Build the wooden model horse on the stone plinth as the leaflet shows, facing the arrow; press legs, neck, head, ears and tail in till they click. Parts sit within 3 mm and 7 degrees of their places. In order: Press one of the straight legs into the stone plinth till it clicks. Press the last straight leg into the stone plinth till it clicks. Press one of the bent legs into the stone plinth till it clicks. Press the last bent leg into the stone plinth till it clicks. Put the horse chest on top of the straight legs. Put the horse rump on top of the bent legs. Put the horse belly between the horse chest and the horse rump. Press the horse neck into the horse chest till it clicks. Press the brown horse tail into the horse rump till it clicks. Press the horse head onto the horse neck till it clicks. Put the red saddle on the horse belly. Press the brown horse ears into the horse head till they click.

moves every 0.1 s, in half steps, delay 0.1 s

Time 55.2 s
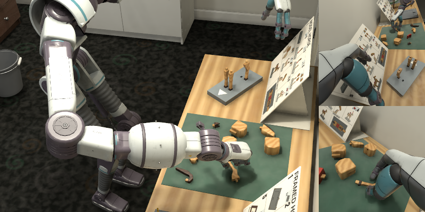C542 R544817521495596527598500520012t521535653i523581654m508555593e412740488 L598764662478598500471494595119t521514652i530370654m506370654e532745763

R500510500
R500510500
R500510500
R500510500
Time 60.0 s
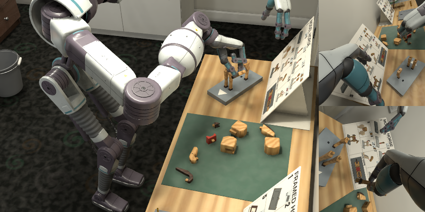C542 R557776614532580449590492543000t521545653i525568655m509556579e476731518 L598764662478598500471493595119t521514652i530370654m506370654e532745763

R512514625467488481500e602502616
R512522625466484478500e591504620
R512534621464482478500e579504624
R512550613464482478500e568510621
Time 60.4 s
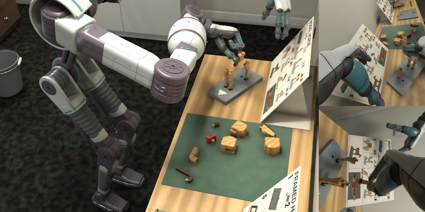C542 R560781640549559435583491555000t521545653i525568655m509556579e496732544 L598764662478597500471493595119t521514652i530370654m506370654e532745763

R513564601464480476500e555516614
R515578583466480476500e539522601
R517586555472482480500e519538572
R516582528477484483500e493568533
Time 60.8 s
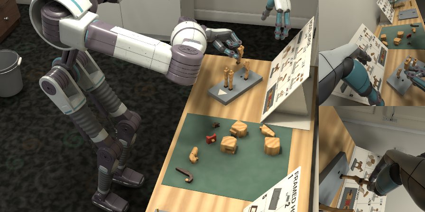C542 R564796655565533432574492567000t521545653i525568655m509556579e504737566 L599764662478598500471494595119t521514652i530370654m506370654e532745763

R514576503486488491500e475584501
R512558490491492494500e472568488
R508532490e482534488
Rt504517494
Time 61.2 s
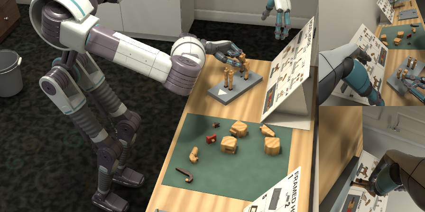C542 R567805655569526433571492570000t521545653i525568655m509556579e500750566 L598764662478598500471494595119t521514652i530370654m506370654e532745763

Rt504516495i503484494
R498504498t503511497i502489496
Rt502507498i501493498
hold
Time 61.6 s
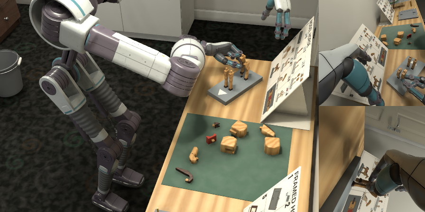C542 R566805655570527433571492570000t522544653i525569655m509556579e500750565 L598764662478598500471494595119t521514652i530370654m506370654e532745763

R500500498
R500502498
hold
hold
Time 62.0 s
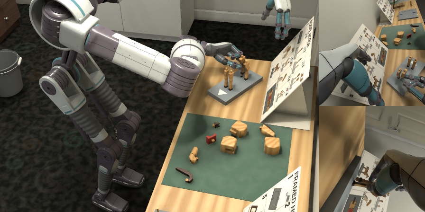C542 R567806654569527433571492570000t522545653i524569655m509556579e500750565 L598764662478598500471494595119t521514652i530370654m506370654e532745763

hold
Rt500507498
hold
Rt499507498
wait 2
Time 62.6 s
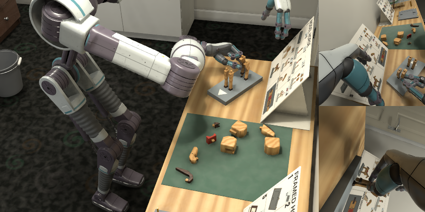C542 R567806654569527433571492570000t521545653i524569655m509556579e500750565 L598764662478598500471494595119t521514652i530370654m506370654e532745763

hold
hold
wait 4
R500498502
hold
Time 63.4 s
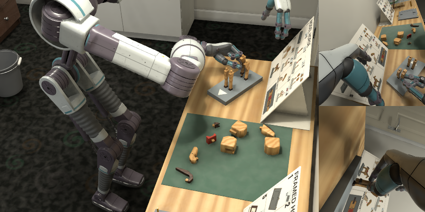C542 R566805654569527433571492570000t521545653i524569655m509556579e500750565 L598764662478598500471494595119t521514652i530370654m506370654e532745763

hold
hold
R500500500498502500500
R498502502498504498500e492522507
R497506503499504496500e487536505
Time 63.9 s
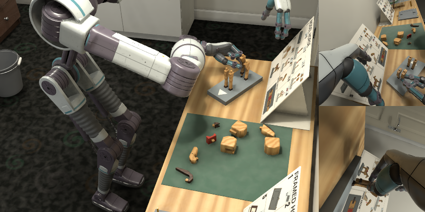C542 R566805655569526432572492569000t521545653i524569655m509556579e499752566 L598764662478598500471494595119t521514652i530370654m506370654e532745763

R498508502e485534501
R500506500e490522498
R500506498
R500508500
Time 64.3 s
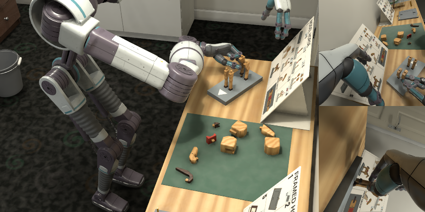C542 R566807655568525431572492569000t521545653i524569655m509556579e497757566 L598764662478598500471494595119t521514652i530370654m506370654e532745763

R500506500
R500506502
R500506500
R500506500
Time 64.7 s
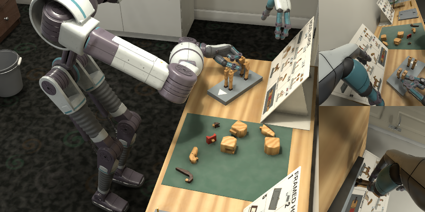C542 R566808655568525431572492569000t521545653i524569655m509556579e497758566 L598764662478598500471494595119t521514652i530370654m506370654e532745763

R500504500
R500506500
R500506500
R500506500
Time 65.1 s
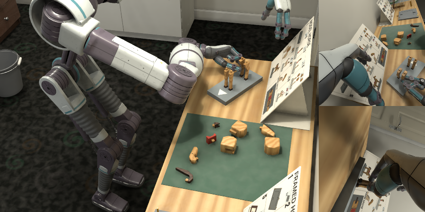C542 R566809655568525431572492569000t521545653i524569655m509556579e496759566 L598764662478598500471494595119t521514652i530370654m506370654e532745763

R500506500
R500506500
R500506500
R500506500
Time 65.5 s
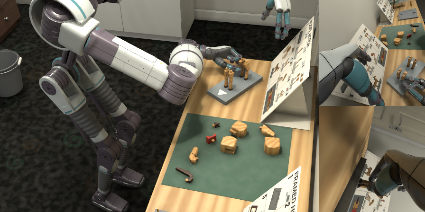C542 R566810655568525431572491569000t520545653i524569655m509556579e496759567 L598764662478598500471494595119t521514652i530370654m506370654e532745763

R500506500
hold
R500504500
hold
R500500500
hold
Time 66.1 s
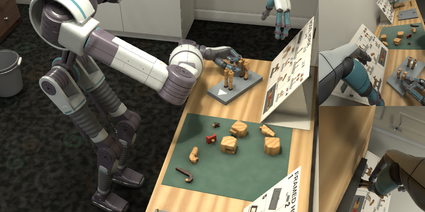C542 R566811655568525431572491569000t519545653i524569655m509556579e496760567 L598764662478598500471494595119t521514652i530370654m506370654e532745763

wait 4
R502500500t502506499i501493498
R502498500t501502499i500497499
Rt500500499i500501500
Rt500500499
R500498500t499500500i500501500
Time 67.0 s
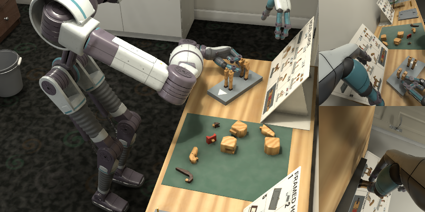C542 R566811655568525431572492569000t520543653i524570655m509556579e496760567 L598764662478598500471494595119t521514652i530370654m506370654e532745763

R498498502t500499500i500501500
R492496508t500498500i500503500
R487494514t501495500i499508500m500500502
R482492519t501492500i498511499m500498505
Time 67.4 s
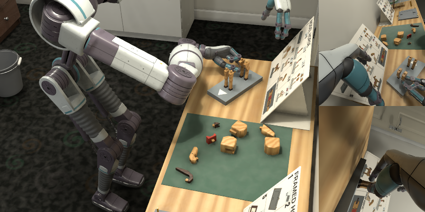C542 R564810657568525431572492569006t520539653i524575655m509556580e496760567 L598764662478598500471494595119t521514652i530370654m506370654e532745763

R479486520501500504500t501490501i498511500m500499509e492520507
R481460514505496515500t501489500i498511500m500499505e484516480
R486430497508488528500t501489500i499510500m500500503e489482448
R504408464512484537500t501488500i499511500m500500503e493438410
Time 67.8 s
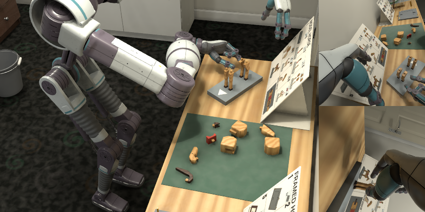C542 R561799658568537437568499573025t521526653i522589655m509554587e494761563 L598763662478598500471494595119t521514652i530370654m506370654e532745763

R518406428515482544500t500488500i499511500e486416384
R527414404516484547500t500488500i499511500m500500506e471410371
R528426391515484544500t500493500e456410372
R528438383515486542500e446414380
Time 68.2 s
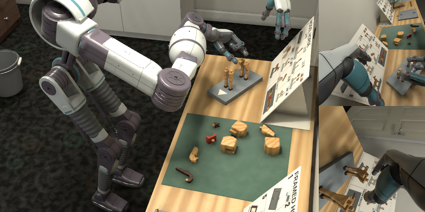C542 R565784639559563449557512581043t521514653i521601655m509554593e489743538 L599764662478598500471494595119t521514652i530370654m506370654e532745763

R527450377516488540500e438422390
R526462373516488538500e433432402
R526470371517490536500e434440416
R525482368517490534500
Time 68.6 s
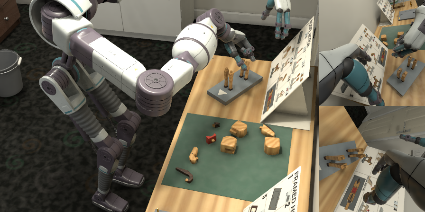C542 R569778616545580460547517587044t521514653i521601655m509554593e476728517 L598764662478598500471494595119t521514652i530370654m506370654e532745763

R525488368517490534500
R523500368517490534500
R525504368517492532500
R523514368517492532500
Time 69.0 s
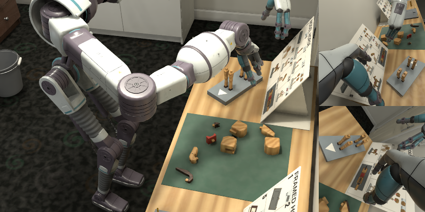C542 R574778586525593475535516592044t521514653i521601655m509554593e465724508 L598764662478598500471494595119t521514652i530370654m506370654e532745763

R522522370519492533500
R522534372520490531500e501518504
R522542378518490531500
R523554386518492529500
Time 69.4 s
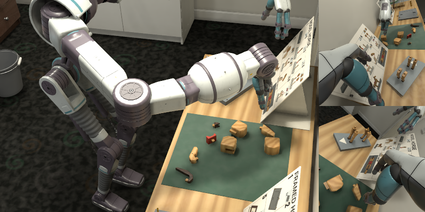C542 R577784563507599488526510596044t521514653i521601655m509554593e465728508 L598764662478598500471494595119t521514652i530370654m506370654e532745763

R520568398518492529500
R520576418515492526500
R517578440510492521500
R514572464505494513500e553518557
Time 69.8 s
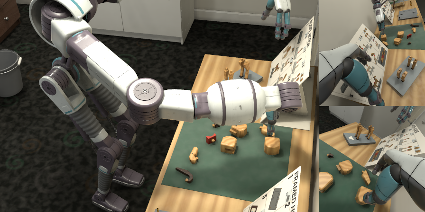C542 R581801545489599502518500598044t521514653i521601655m509554593e476736519 L599764662478598500471493595119t521514652i530370654m506370654e532745763

R510560482500498508500
R506534491497500505500
hold
R500500500
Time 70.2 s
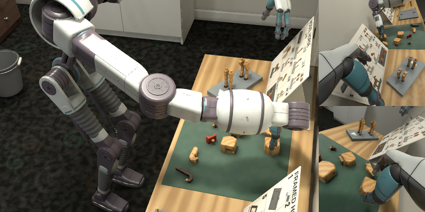C542 R582807543486599503517500598044t521514653i521601655m509554593e481738526 L598764662478598500471494595119t521514652i530370654m506370654e532745763

hold
R500502500500500500500
hold
R500504500
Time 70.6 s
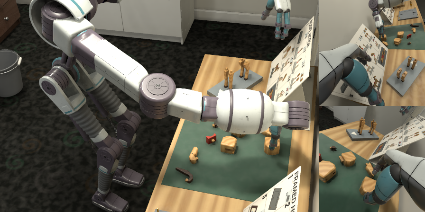C542 R582807543486599502517500598044t521514653i521601655m509554593e481738526 L598764662478598500471494595119t521514652i530370654m506370654e532745763

R500512500
R500520500
R500524500
R500522500
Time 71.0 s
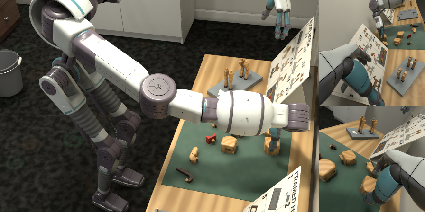C542 R582811543486599502517500598044t521514653i521601655m509554593e482739527 L598764662478598500471494595119t521514652i530370654m506370654e532745763

R500520500
R500518500
R500516500
R500510502500500498500
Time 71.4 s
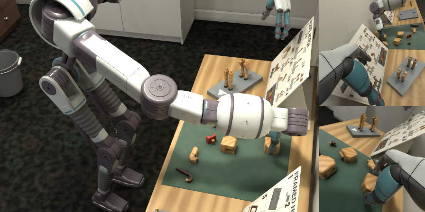C542 R582815543486599502517500598044t521514653i521601655m509554593e482741529 L598764662478598500471494595119t521514652i530370654m506370654e532745763

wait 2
R500500500
hold
Rt500506500i500497500
Rt500508500i500495500
